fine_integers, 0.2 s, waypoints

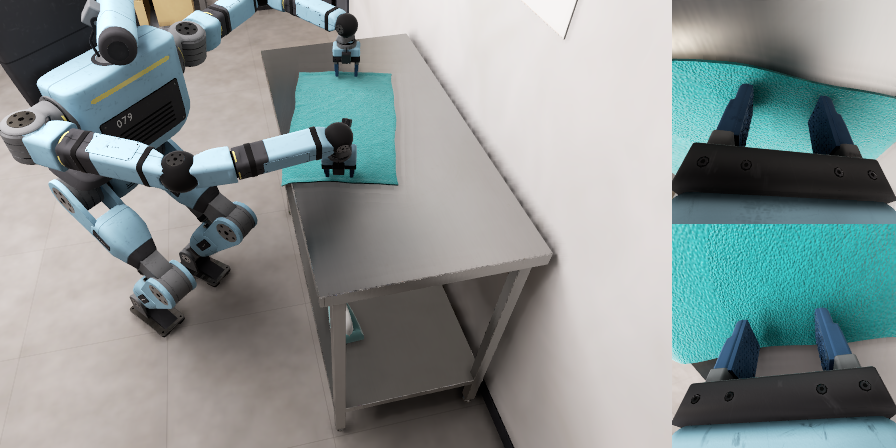R 686 190 931, -18 31 -93, 86 50 0, 58. L 413 668 924, -1 2 -100, 86 50 0, 58. Camera 1281 -736 1887, -37 57 -73, 84 54 -1
68576,18961,93118,-14047,-24385,-2553,5800,41275,66757,92426,-15543,-27031,-183,5770

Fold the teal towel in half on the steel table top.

68576,18961,91918,-14047,-24389,-2559,5800,41372,66769,91326,-15546,-27046,-201,5770
